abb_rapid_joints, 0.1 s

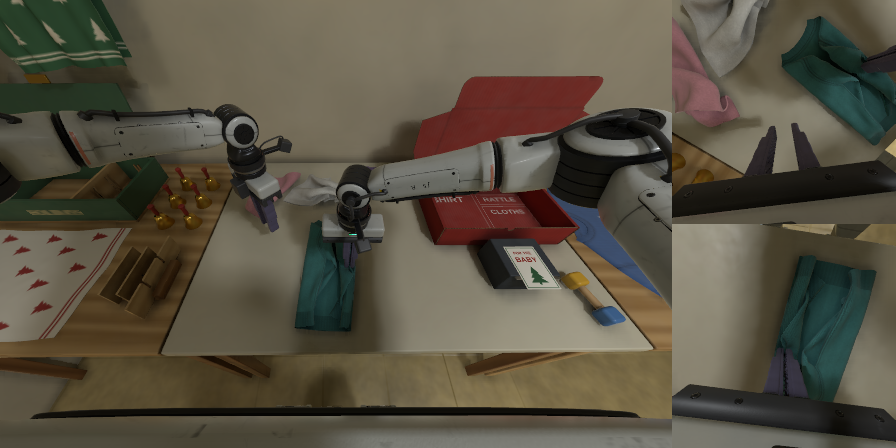R joints 91 13 -114 87 -87 66 -106, 454 -36 30, 0 0 -100, 1 100 0, 3. L joints 95 31 -107 81 96 -76 4, 531 175 101, 0 0 -100, -71 -70 0, 28. Torso joints 346. Base. Head 0 50. Camera 147 0 551, 64 0 -77, 0 -100 0
T_ROB_R: MoveAbsJ [91.4,13.1,-114.5,87.3,-87.3,65.9,-106.2], vmax, fine, tool0;
T_ROB_R: g_MoveTo 3.4;
T_ROB_L: MoveAbsJ [94.5,30.9,-106.5,81.3,96.3,-76.5,3.6], vmax, fine, tool0;
T_ROB_L: g_MoveTo 28.2;
Set_torso [346.4];
Set_base [0.0,0.0,0.0];
Set_head [-0.1,49.9];

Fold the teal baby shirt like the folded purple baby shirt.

T_ROB_R: MoveAbsJ [91.8,13.4,-114.3,87.7,-87.2,66.1,-106.3], vmax, fine, tool0;
T_ROB_R: g_MoveTo 1.3;
Set_base [0.0,0.1,0.0];
Set_head [-0.1,49.8];
